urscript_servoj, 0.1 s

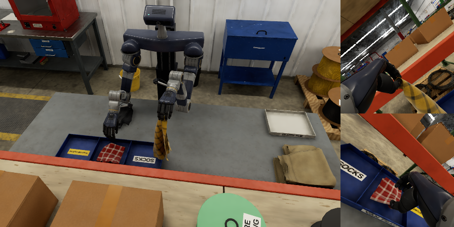R joints 33 26 -34 106 11 -79 8, 553 -230 132, 21 0 -98, 98 -1 21, 40, tips 15 20 124, 21 74 125, 4 75 125, -13 75 122, -28 77 109. L joints -10 55 -4 102 -1 -85 3, 613 82 380, 56 -10 -82, -81 15 -57, 0, tips 15 -42 122, 21 -56 125, 4 -58 124, -13 -54 122, -27 -55 110. Torso joints 591. Base. Camera 1392 246 1183, -71 -11 -70, -13 99 -2
servoj([0.5783, 0.4603, -0.5906, 1.8577, 0.1834, -1.3752, 0.1375]) # right
rq_move(149) # right
set_thumb([0.015, 0.020, 0.124]) # right
set_index([0.021, 0.074, 0.125]) # right
set_middle([0.004, 0.075, 0.125]) # right
set_ring([-0.013, 0.075, 0.122]) # right
set_little([-0.028, 0.077, 0.109]) # right
servoj([-0.1785, 0.9585, -0.0623, 1.7838, -0.0218, -1.4852, 0.0596]) # left
rq_move(255) # left
set_thumb([0.015, -0.042, 0.122]) # left
set_index([0.021, -0.056, 0.125]) # left
set_middle([0.004, -0.058, 0.124]) # left
set_ring([-0.013, -0.054, 0.122]) # left
set_little([-0.027, -0.055, 0.110]) # left
set_torso([0.591])
set_base([0.000, 0.000, 0.0000])

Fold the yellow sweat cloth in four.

set_thumb([0.015, 0.020, 0.125]) # right
set_index([0.021, 0.075, 0.125]) # right
set_middle([0.004, 0.075, 0.126]) # right
servoj([-0.1811, 1.0460, -0.0687, 1.7456, -0.0782, -1.5403, 0.0874]) # left
set_thumb([0.017, -0.052, 0.118]) # left
set_index([0.020, -0.050, 0.122]) # left
set_middle([0.004, -0.055, 0.123]) # left
set_ring([-0.013, -0.055, 0.122]) # left
